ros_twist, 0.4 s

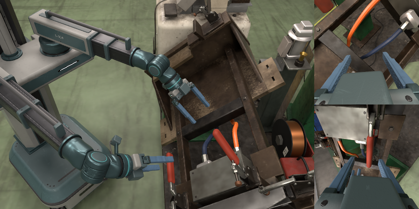R 812 63 927, 29 79 -54, -48 -37 -80, 60. L 752 338 902, 74 18 -65, 5 -98 -21, 80. Camera 1115 -289 1696, -47 50 -73, 73 69 1

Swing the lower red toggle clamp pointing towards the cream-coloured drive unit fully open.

right_twist: {linear: {x: 0.024, y: 0.061, z: -0.067}, angular: {x: -0.33, y: 0.13, z: 0.02}}
right_gripper: {position: 0.057}
left_twist: {linear: {x: 0.000, y: 0.000, z: 0.000}, angular: {x: 0.00, y: 0.00, z: 0.00}}
left_gripper: {position: 0.080}
